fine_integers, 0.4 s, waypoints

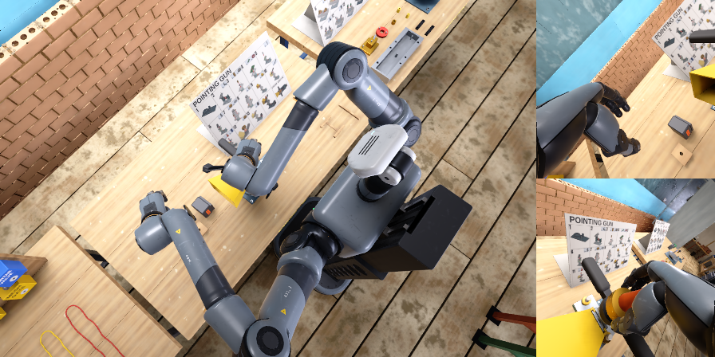R 393 93 321, 0 0 -100, 42 -91 0, 52, tips 15 11 124, 27 80 125, 6 80 125, -13 40 60. L 471 369 333, 0 -1 -100, -94 34 0, 53, tips 16 -12 124, 27 -81 125, 6 -81 125, -13 -40 66. Base. Camera 111 330 1302, 18 -23 -96, -78 -63 0
39258,9262,32128,-30659,-6774,-38,5221,1517,1128,12383,2656,7989,12450,560,8009,12470,-1327,4047,5968,47121,36934,33330,17983,-25704,76,5280,1620,-1191,12393,2666,-8099,12475,560,-8143,12514,-1312,-4038,6645,0,0,0

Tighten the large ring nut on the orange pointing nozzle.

39299,9284,32112,-27949,-14335,-10,6234,1544,712,12384,2665,8592,12478,560,8553,12467,-1327,4045,6232,47117,36946,33412,17903,-25746,68,5319,1634,-1144,12393,2696,-8062,12476,560,-8148,12510,-1319,-4039,6590,0,3,4
